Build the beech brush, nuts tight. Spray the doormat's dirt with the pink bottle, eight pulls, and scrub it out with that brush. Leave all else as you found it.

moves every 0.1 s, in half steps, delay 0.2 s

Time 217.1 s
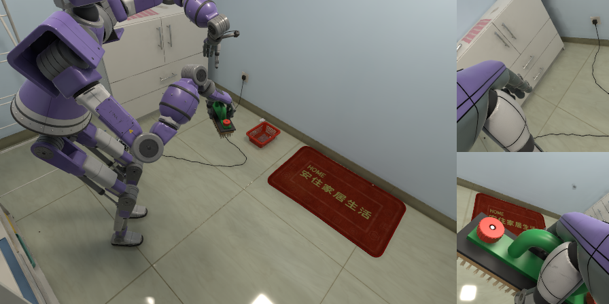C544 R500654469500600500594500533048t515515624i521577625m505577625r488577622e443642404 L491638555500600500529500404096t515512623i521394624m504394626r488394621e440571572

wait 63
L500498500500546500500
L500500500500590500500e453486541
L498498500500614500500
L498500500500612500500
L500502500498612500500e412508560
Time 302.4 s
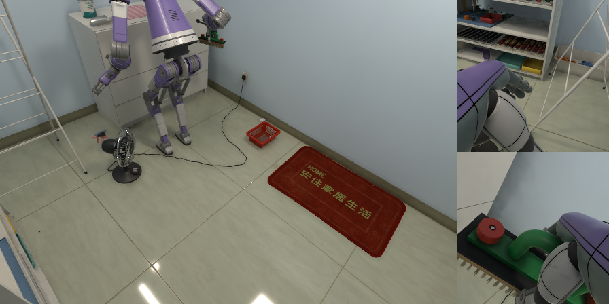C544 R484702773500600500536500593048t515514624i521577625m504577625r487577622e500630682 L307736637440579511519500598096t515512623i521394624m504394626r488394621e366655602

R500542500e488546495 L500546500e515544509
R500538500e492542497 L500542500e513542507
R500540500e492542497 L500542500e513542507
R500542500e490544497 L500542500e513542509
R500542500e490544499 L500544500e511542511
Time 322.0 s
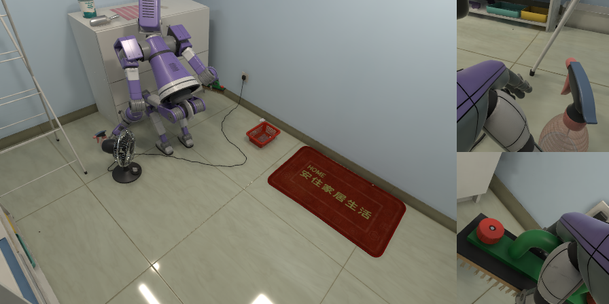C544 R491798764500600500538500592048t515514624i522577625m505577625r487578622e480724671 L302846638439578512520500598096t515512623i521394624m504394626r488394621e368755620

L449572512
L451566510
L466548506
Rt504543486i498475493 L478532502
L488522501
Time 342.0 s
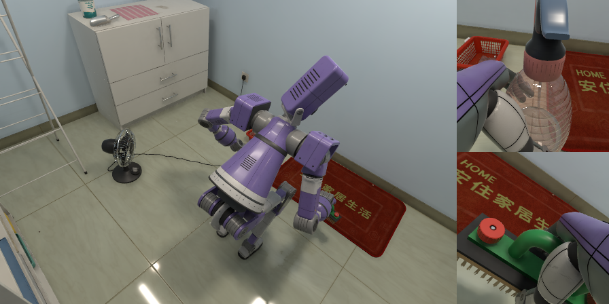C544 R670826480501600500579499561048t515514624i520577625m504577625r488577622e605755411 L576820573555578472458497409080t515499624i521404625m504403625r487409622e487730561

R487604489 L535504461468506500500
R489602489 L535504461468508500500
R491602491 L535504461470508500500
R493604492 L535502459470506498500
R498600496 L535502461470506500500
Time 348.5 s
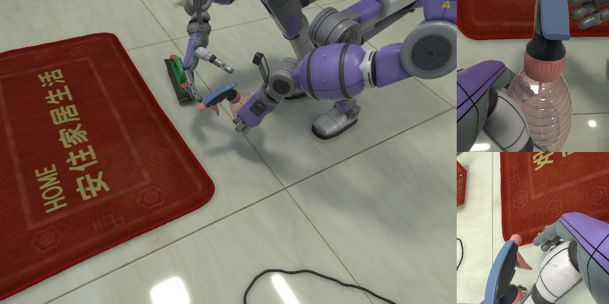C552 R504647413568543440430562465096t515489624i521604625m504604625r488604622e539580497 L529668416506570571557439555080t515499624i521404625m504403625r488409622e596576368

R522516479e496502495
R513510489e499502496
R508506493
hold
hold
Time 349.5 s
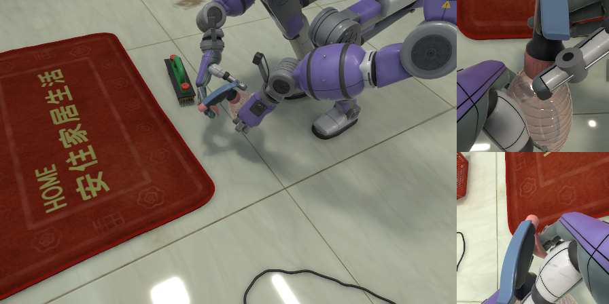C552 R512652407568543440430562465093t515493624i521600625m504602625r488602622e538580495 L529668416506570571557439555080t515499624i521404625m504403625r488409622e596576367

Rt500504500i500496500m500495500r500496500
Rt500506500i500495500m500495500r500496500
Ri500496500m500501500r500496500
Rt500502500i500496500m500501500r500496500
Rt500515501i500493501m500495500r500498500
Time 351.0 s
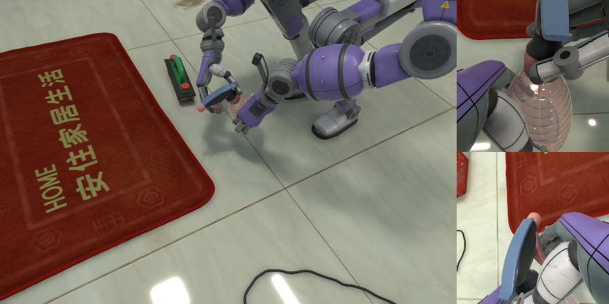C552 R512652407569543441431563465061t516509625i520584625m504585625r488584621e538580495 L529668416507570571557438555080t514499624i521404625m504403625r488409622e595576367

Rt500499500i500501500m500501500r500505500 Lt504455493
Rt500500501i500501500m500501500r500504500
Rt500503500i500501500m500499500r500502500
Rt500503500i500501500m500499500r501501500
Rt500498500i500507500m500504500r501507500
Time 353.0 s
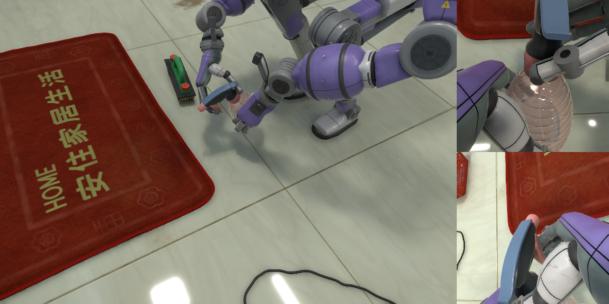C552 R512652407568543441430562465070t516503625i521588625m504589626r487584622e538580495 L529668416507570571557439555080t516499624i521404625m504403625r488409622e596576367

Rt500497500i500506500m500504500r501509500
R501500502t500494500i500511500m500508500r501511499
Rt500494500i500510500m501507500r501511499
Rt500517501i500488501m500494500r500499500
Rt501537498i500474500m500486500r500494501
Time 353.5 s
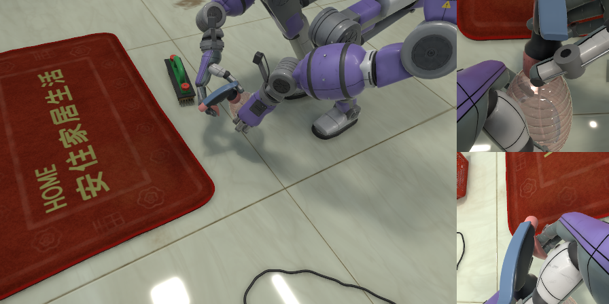C552 R511652407568544441429562465083t515498624i521596625m504597625r487594621e538580495 L529668416506571571557439556080t516499624i521404625m504403625r488409622e596576368

Rt503549492i500467498m500482499r500492501
Ri500474498r500493501
Rt502543490i499474497m500490499r500494500
Rt502542489i499475497r500494500 L503498501500500500500
Rr500495499
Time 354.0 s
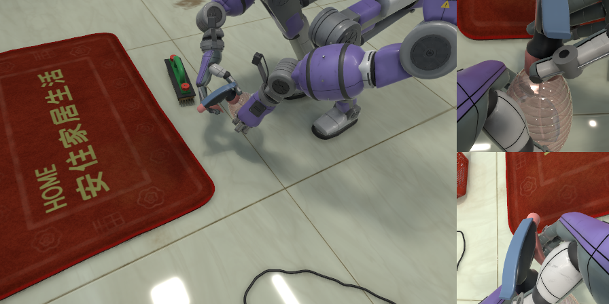C552 R512652407568543441430563465062t516509625i521586625m504586625r488591622e538580495 L529668416507570571557439555080t516499624i521404625m504403625r488409622e596576367

Rr500494499
Rr500494499
Rr500494500
Rr500500501
Rt500522498i500488500m500497500r500501500 Lt501455493
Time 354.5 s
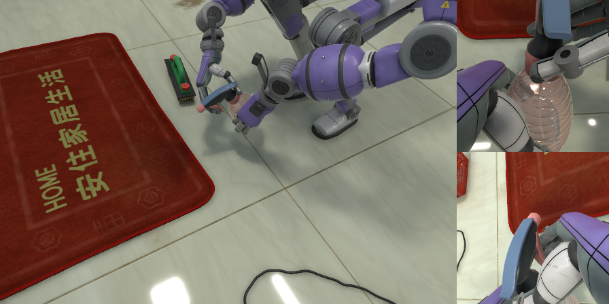C552 R512652407568543441431563465061t516509625i520586625m504585625r488582621e538580495 L529668416507570571557438555080t516499624i521404625m504403625r488409622e595576367

R495500498t500501500i500500501m500501500
Rt500499500i500501500r500501499
R497500499t500501500i500501500m500501500r500502500
Rt500503500i500501500m500499500r501501500
Rt500503500i500501500m500499500r501500500
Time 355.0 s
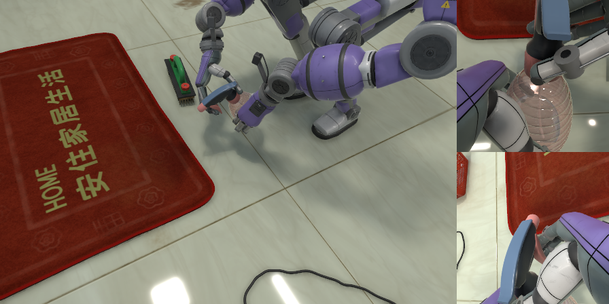C552 R511652407568543441430562465071t516503625i520588626m504589625r487584621e538580495 L529668416507570571557439555080t516499624i521404625m504403625r488409622e596576367

Rt500497500i500507500m500504500r501506500
Rt500492500i500510500m500510500r501510500
Rt500517500i501491500m500494499r500497501
R501500502t501537497i500477499m500486499r500495501
Rt503550491i500469497m501481498
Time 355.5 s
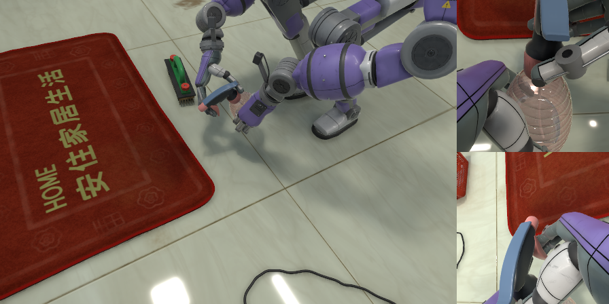C552 R511652407568544441429562465087t515496625i520598626m504598625r488595621e538580495 L529668416507570571557439555080t515499624i521404625m504403625r488409622e596576367

Rr500494500
Rt502545489i500474497m500488499r500495499
Rt502544488r500494499
Ri500474497r500494499 L501498502
Rr500494500
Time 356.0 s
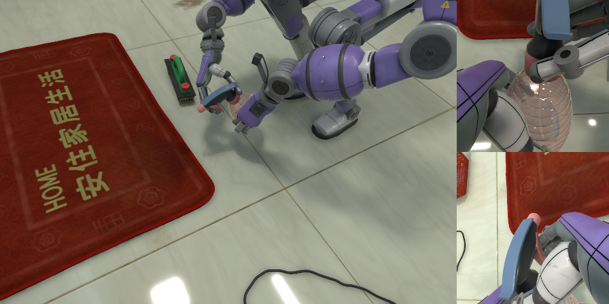C552 R512652407568543441430563465062t516509625i521586625m504585624r487585622e538580495 L529668416507570571556438555080t515499624i521404625m504403625r488409622e595576367

Rr500494500
Rr500498500
Rr500504500
Rt500523497i500487499m500495499r500502500
R497500499t500500501i500500501m500499500r500499500
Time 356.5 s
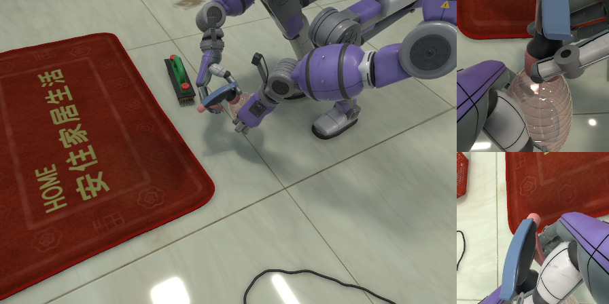C552 R512652407568543441430563465061t516509625i521585625m504584625r487579621e538580495 L529668416507570571556438555080t515499624i521404625m504403625r488409622e595576367

Rt500499500i500501500m500501500r500499500
Rt500501500i500502500m500501500r500501500
Rt500503500i500502500m500501500
Rt500503500i500502500r501499500
Rt500496500i500507500m500505500r501507500
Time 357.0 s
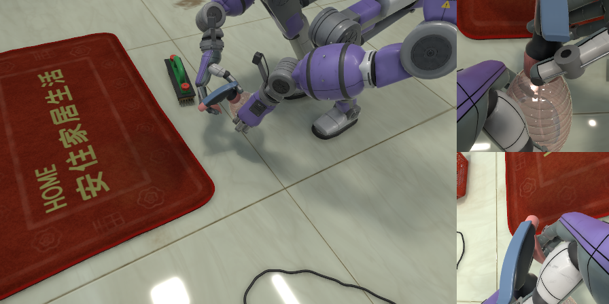C552 R511652407568544441430562465072t516502624i521588625m504589625r487584621e538580495 L529668416507570571557439555080t515499624i521404625m504403625r488409622e596576367

Rt500492499i500514499m500511500r501514500
Rt500517500i500491500m500494500r501498500
Rt501537497i500476499m500484499r500496500
Rt502549492i499467498m500479499
Rt502545491r500494500
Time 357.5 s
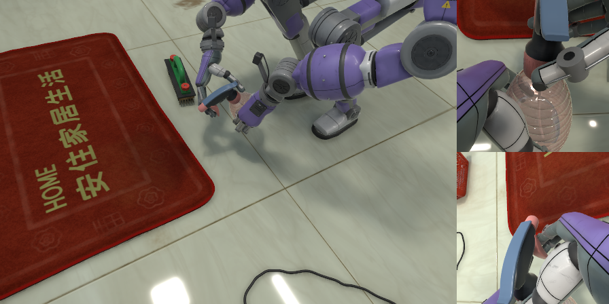C552 R512652407568544441429562465084t516499624i521597626m504598625r488595622e539580495 L529668416507570571557439555080t515499624i521404625m504403625r488409622e596576368

Rt503545488i499474496m500488498r500494500
Rt503545488i500474496m501489498r500494500
Rr500494500 Li499530500r500506500
Rr500494500
Rt502544488r500494499
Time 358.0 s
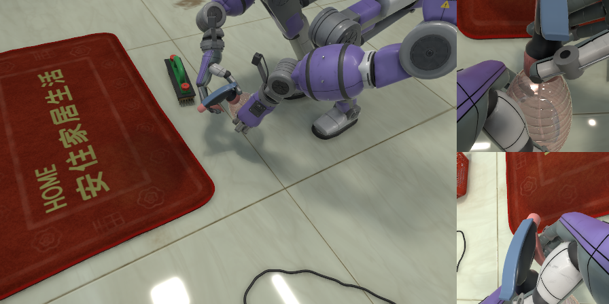C552 R512652407568543441430563465061t516509625i520585625m504584625r487583622e538580495 L529668416507570571557438555080t515499624i521404625m504403625r488409622e595576367

Lt503455493r501504500
Rr501495500
Rt501524497i500487499m500495499r500499500
Rt500501500i500500501m500501500r500501500
Rt500499500i500501500r500503500
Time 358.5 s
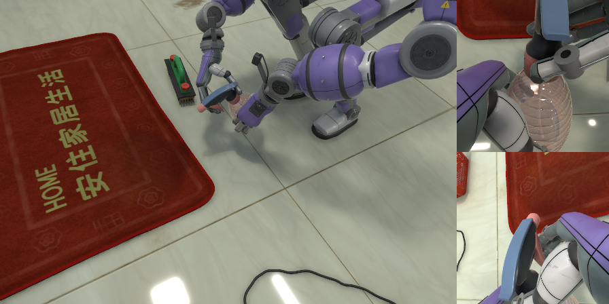C552 R512652407568543441430563465061t516508624i521585625m504584625r487578621e538580495 L529668416507570571557438555080t515499624i521404625m504403625r487409622e595576367

Ri500502500m500502500r500503500
Rt500502500i500501500r501500500
Rt500503500i500501500m500499500r501500500
Rt500497500i500507500m500505500r501507500
Rt499492500i500514499m500511500r501514500
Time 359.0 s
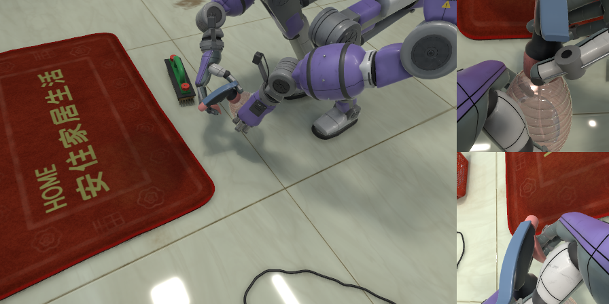C552 R511652407568544441430562465074t516501624i521589625m504590625r487586621e538580495 L529668416507570571557439555080t515499624i521404625m504403625r488409622e596576367

Rt500519500i500490500m500493499r501498500
R501500502t501538497i499475499m500484499r500496500
Rt503551490i499467497m500479498r500494500
Rm500485499r500494500
Rt503546488i500473496m500489499r500494500
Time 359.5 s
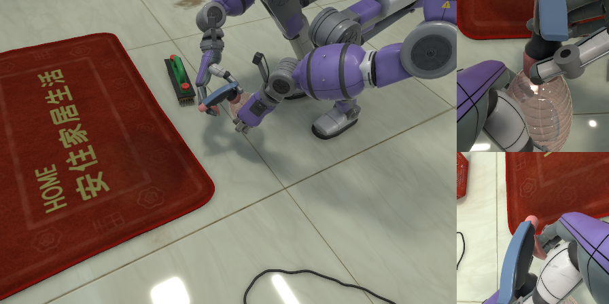C552 R512652407568543441430562465071t516505625i521590625m504592625r488590622e538580495 L529668416507570571557439555080t515499624i521404625m504403625r488409622e596576368

Rr500494500
Rt502545488m500490499r500494500
Rt502544488r500494499
Rr500494499
hold
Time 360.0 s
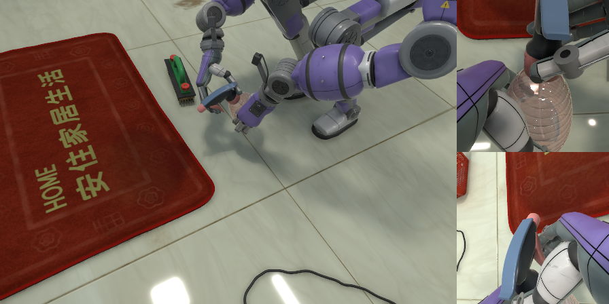C552 R512652407568543441430563465061t516509625i521585625m504584625r488582622e538580495 L529668416507570571557438555080t515499624i521404625m504403625r488409622e595576367

hold
R497500499t500524497i500487499m500495499r500499500
Rt500500501i500500501m500500501r500501500
Rt500499500i500501500m500501500r500502500
Rt501500500i500502500m500502500r500502500
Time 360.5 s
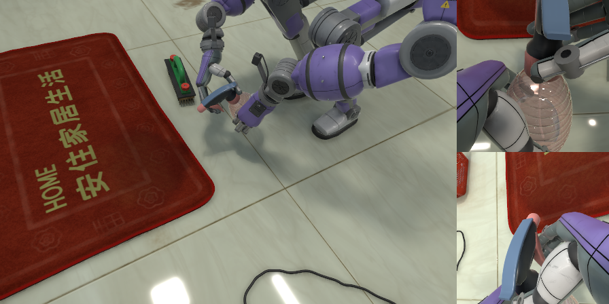C552 R512652407568543441430563465062t516508625i521585625m504584625r487578621e538580495 L529668416507570571557438555080t515499624i521404625m504403625r488409622e595576367

Rt500503500i500501500r501500500
Rt500502500i500502500m500500499r501499500
Rt500496500i500507500m500505500r501507500
Rt499507500i500496500m500498500r501499500
R501500502t500525499i499484500m500490500
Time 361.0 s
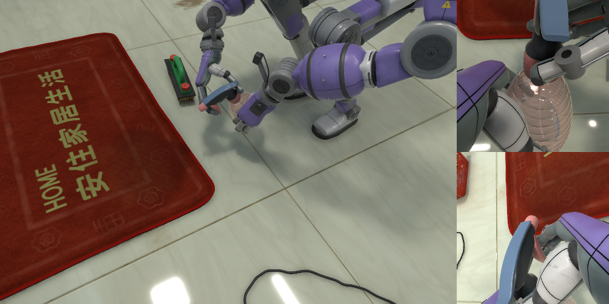C552 R511652407568544441429562465075t516501624i521590625m504591625r487587621e538580495 L529668416507570571557439555080t515499624i521404625m504403625r488409622e596576368

Rt502543494i499474498m500483499
Rt503546491i499473497m500484498r500493500
Rt503545490i500473496m500486498r500494500
Rt503545488i500472495m500488498r500494500
Ri500472496r500494500
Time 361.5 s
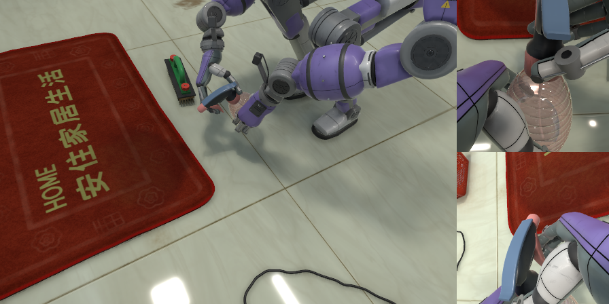C552 R512652407568543441430562465062t516508625i521585625m504584625r488584621e538580495 L529668416507570571557439555080t515499624i521404625m504403625r488409622e595576367

Rt502545488r500494500
hold
hold
R497500499t501535494i499479498m500492499r500499500
R497500497t500512500i500493500m500497500
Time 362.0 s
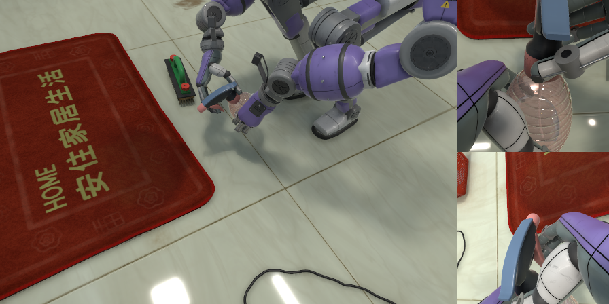C552 R512652407568543441430563465061t516508625i521584625m504583625r487578621e538580495 L529668416507570571557438555080t515499624i521404625m504403625r488409622e595576367

Rt500499500i500501500m500501500r500501500
Ri500501500m500502500r500502500
Rt500501500i500502500m500501500r500501500
R502498499t500503500i500502500m500500499r501499500
Rt500499500i500505500m500503500r501503500
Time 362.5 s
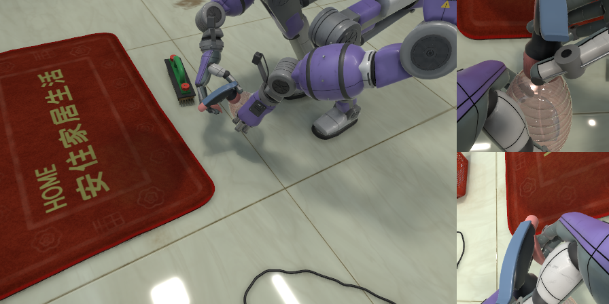C552 R511652407568543441430562465071t516501624i521587625m504587625r487582622e538580495 L529667416507570571557439555080t515499624i521404625m504403625r488409622e596576367

R503500501t500495500i500510500m500508500r501512499
Rt500493500i500514500m500512500r501514499
Rt499501500i500495500m500501500r501501500
Rt499501500i500495500m500499500r500499500
Rt500501500i500496499m500499500r500499500
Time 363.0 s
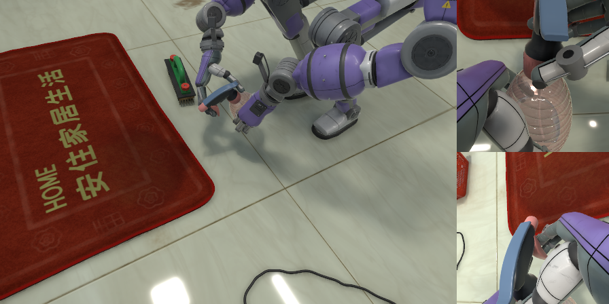C552 R512652407568544441429562465088t516496624i521599625m504598625r487595621e538580495 L529668416506570571557439555080t515499624i521404625m504403625r488409622e596576368

Rt500515501i500498501m500497500r500498500
Rt501532500i499487503m500491501r500495501
Rt502545495i499478502m500487500r500493501
Ri499477501m500487500
Rt502540492i500475499m500489499r500495500
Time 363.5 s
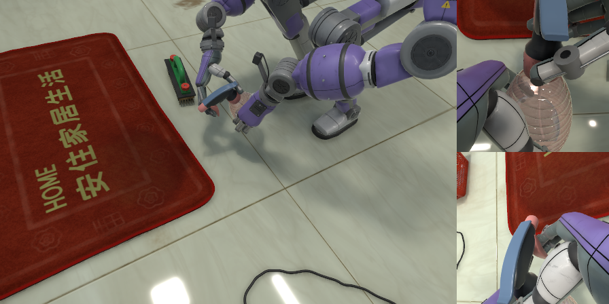C552 R512652407568544441430562465077t515504625i521594626m504597625r487594622e538580495 L529668416507570571557439555080t515499624i521404625m504403625r488409622e596576368

Rt502540491i500476498m500491499r500495499 Lt501456493m501515499
Rt502540490r500495499
Rt502540490m500496499r500501500
Ri500480499r500504500
hold
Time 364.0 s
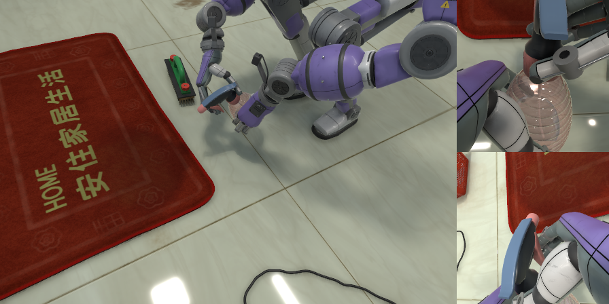C552 R512652407568543441430563465062t516510625i520587626m504586625r488584621e538580495 L529668416507570571556438555080t516499624i521404625m504403625r488409622e595576367

hold
Rt500530495i500485500m500496500r500498500
R495500498t500510499i500495500m500499500r500499500
Rt500499500i500501500m500501500
Ri500501500m500501500r500502500
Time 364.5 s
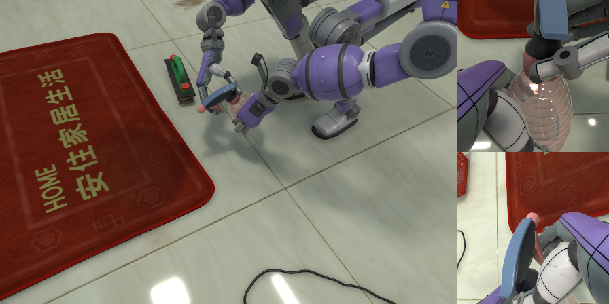C552 R512652407568543441430563465063t516509625i520588626m504586625r488588622e538580495 L529668416507570571556438555080t516499624i521404625m504403625r488409622e595576367

Rt500502500i500501500m500499500r500503500
R495496504t501503500m500498500r500503500
R469480526t501500500i500504501m500500499r500506500
R439462551t500492500i501510500m500505500r501509500
R424456569503500503500t500486499i501511499m500512500r500512500
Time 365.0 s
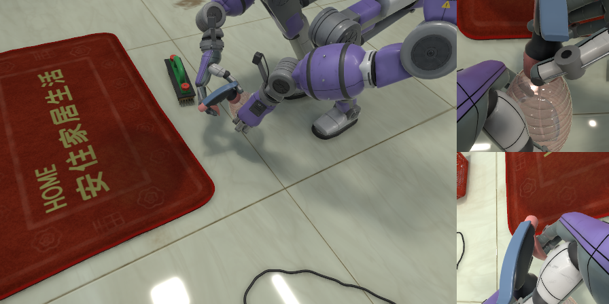C552 R511652407568544441430562465077t515502624i520592625m504594625r487591621e538580495 L529667416507570571557439555080t515499624i521404625m505403625r488409622e596576367

R428462574505498509500t499495500i501506499m500505501r500505500
R439478574510494518500t500502500i501500500m500498500r500499500
R451494572517492524500i500497501m500494500r500495500 L500496494
R465508563521492529500i500496500 L503482465506496504500
R472514554521492531500i500496500 L503466435512492511500
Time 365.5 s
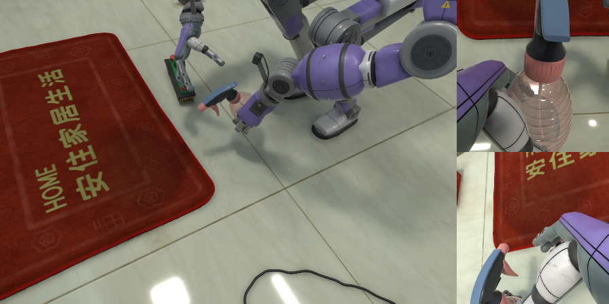C552 R494643423565551444426558467093t515494625i521603625m504600626r487601622e531576507 L529668416507570571557439555080t515499624i521404625m505403625r488409622e596576367

R476514553519492531500i500496500 L505456418515490514500
R476514553519492531500i500498500 L505454416515488514500
R478516552521492531500 L505456416515488514500e516446425
R478518552522492533500 L504456414515490514500
R480518552521492531500 L505456416513490514500
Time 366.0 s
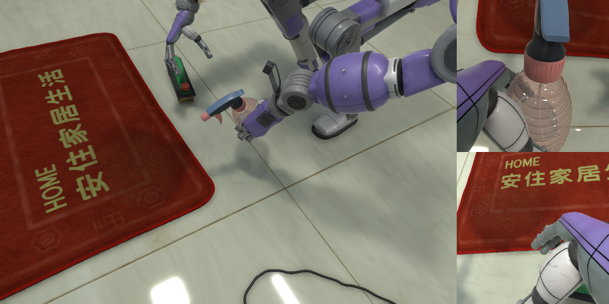C552 R486647441550578461413540470086t516496625i521597626m504597625r488597622e532572516 L530658399495562578558438553080t515499624i521404625m505403625r488409622e603566351

R479516548519492529500 L507458423511490513500
R483512542517494526500 L509464433506490511500
R488510532514496521500 L506472449503492509500
R488510527512496517500 L506476456501494508500e496462470
R488512532513496519500 L508474451497492510500e528476490
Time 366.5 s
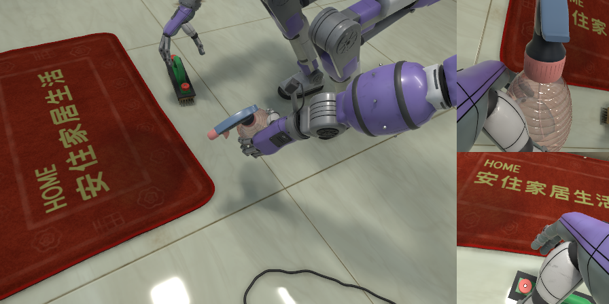C552 R480652453531592477408524470086t516496624i521596626m504597625r488597622e536570519 L531648380482554582560440553080t515499624i521404625m505403625r488409622e602553337

R483514542517494524500 L513468440491488512500e556482504
R482516546518492528500 L517468435486488513500
R482516546518492528500 L517470439479488514500t503456493m500515499r501505500e521458480
R486516539514494523500 L516476450475488513500e495450468
R490510525510496516500 L517484458470488511500
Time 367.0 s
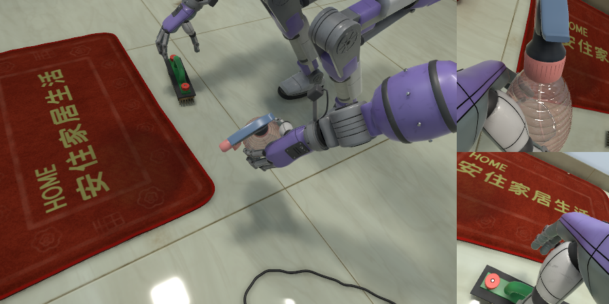C552 R475656464510599493406507467086t516496624i521596626m504597625r488597622e543570519 L534640364468558575561451563080t515499624i521404625m505403625r488409622e610543332

R496506512507498508500 L519490470471488508500
R499502504 L518494473470490506500
L517494475470490506500t503456493r501503500
L517494475470490506500
L517494477470490506500
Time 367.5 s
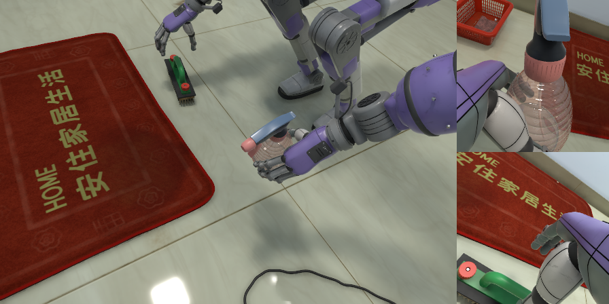C552 R473658469501600500407500464086t516496624i521596626m504597625r488597622e546571517 L537637354457570557557473577080t515499624i521404625m504403625r488409622e610537329

L514494478473492507500
L511496483479494505500
L507498489484496503500
L502498495492496503500
hold
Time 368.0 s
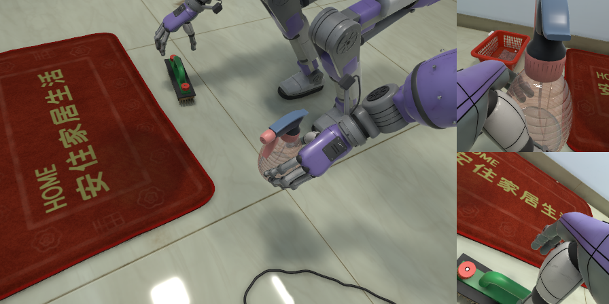C552 R472658469501600500406500465086t516496624i521596626m504597625r488597622e546571517 L541636347449580533551497586080t516499624i521404625m504403625r488409622e613538330

hold
hold
R499536498500502500500
R501572496
R501590497500502500500
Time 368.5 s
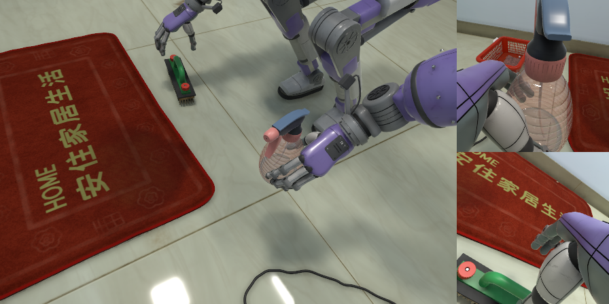C552 R472658469500600500406500465086t516496624i521596626m504597625r488597622e545572516 L541636347448580531550500586080t516499624i521404625m504403625r488409622e613538330

R500588500
R500590500
R502586499
R502560499 Lt501456493
R502534499
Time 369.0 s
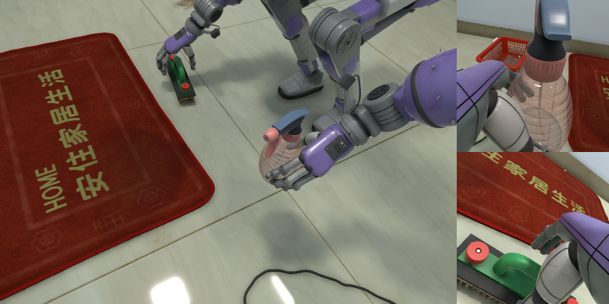C552 R472679469500600500406500466086t516496624i521596626m504597625r488597622e540578503 L541636347448580531550499586080t516499624i521404625m504403625r488409622e613538330

R501518502
R503510501
R500504500
hold
hold
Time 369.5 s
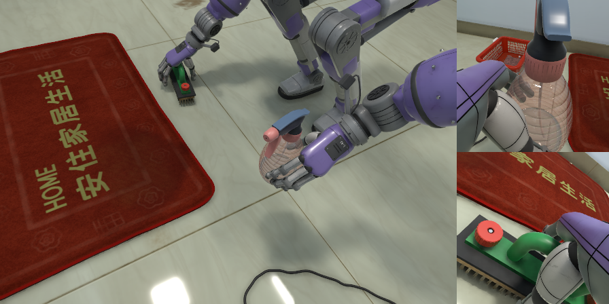C552 R473689469500600500406500466086t516496624i521596626m504597625r488597622e534580495 L541636347448580531550499586080t516499624i521404625m504403625r488409622e613538330

Rt499502500i500499500m500497500r500497500
Rt499505500i500496500m500495500r500495500
Rr500495500
Rt500504500i500497500m500495500r500495500
Rt500504500i500497500m500495500r500495500
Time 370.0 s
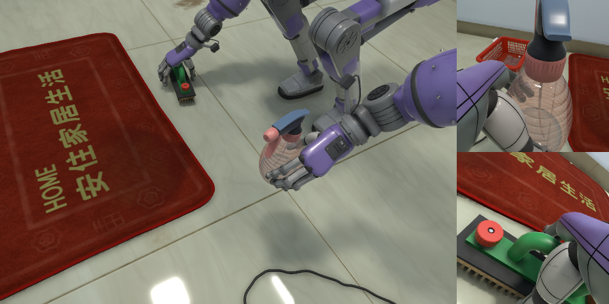C552 R473689469500600500406500466082t515498625i521595626m504595625r488595622e534580495 L541636347448580531550499586080t516499624i521404625m504403625r488409622e613538330

Rt500504500i500497500m500495500r500495500
Rt500504500i500497500m500495500r500495500
Rt500504500i500497500m500495500r500495500
Rt500504500i500497500m500495500r500495500
Rt500504500i500497500m500495500r500495500
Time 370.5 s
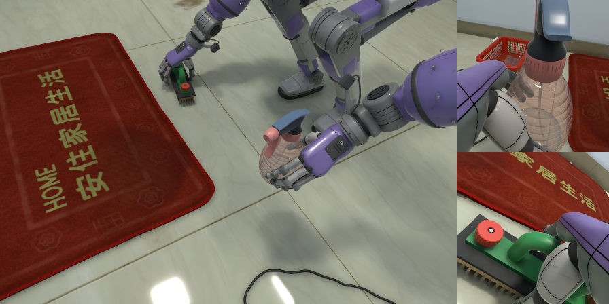C552 R473689469500600500406500466068t515505625i521589626m504587625r488586622e534580495 L541636347448580531550499586080t516499624i521404625m504403625r488409622e613538330

Rt500504500i500496500m500495500r500495500
Rt500504500m500495500r500495500
Rt500499500i500496500m500495500r500495500
Ri500496500m500495500r500495500
Ri500496500m500495500r500495500
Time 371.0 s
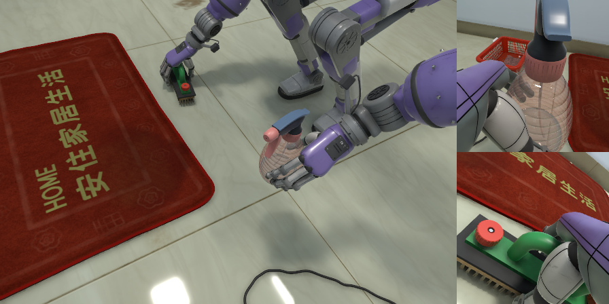C552 R473689469500600500406500466057t515510625i521584626m504579625r488578622e534580495 L541636347448580531550499586080t516499624i521404625m504403625r488409622e613538330

Ri500496500m500495500r500499500
Ri500495500m500500499r500501500
Ri500495500
Ri500494500
Ri500494500
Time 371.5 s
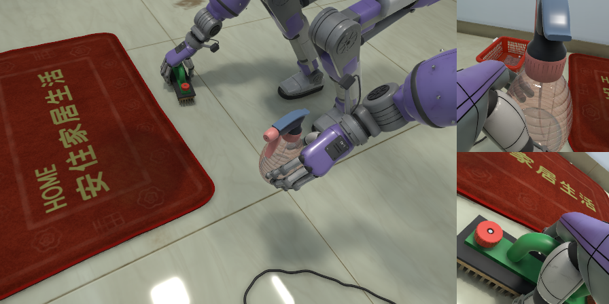C552 R472689469500600500406500466054t515508625i521578626m504575626r488576622e534580495 L541636347448580531550499586080t516499624i521404625m504403625r488409622e613538330

Rt500508500i500495499m500498500r500499500
Rt501525497i500487497m500494499r500496499
Rt503540491i499479494m500489498r500494499
Rt504543489i499475493m500488497r500494499
Rt504544487i499473492m501485496r500494499
Ri500472492
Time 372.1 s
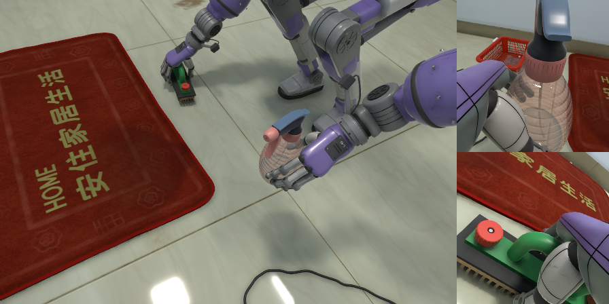C552 R473689469500600500406500466049t515511624i521574625m504575625r487575622e534580495 L541636347448580531550499586080t516499624i521404625m504403625r488409622e613538330

R498500501r501494499e494498506
Re493498509
hold
R499498498e494498508
R497492499e494494519
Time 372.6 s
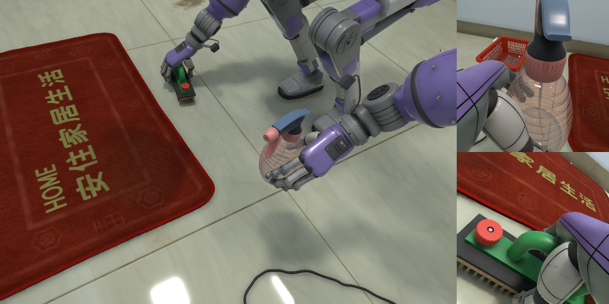C552 R472689469500600500406500466048t516512624i522574626m505575625r488575622e533580496 L541636347448580531550499586080t516499624i521404625m504403625r488409622e613538330

R497482499e497490533
R500470500e498486549
R500456500e497478565
R502430499500502500500e499468581
R507412495498506501500e506462583
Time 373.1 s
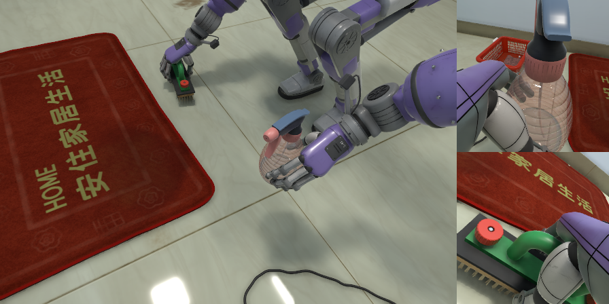C552 R472684469500600500406500466048t516512624i522574626m505575625r488575622e532578502 L541636347448580531550499586080t516499624i521404625m504403625r488409622e613538330

R520422485498518501500e526476550
R527450476500528500500e545498508
R529470473500534500500e555512476
R526482476500534500500e555516464
R526488478500532500500e549514459
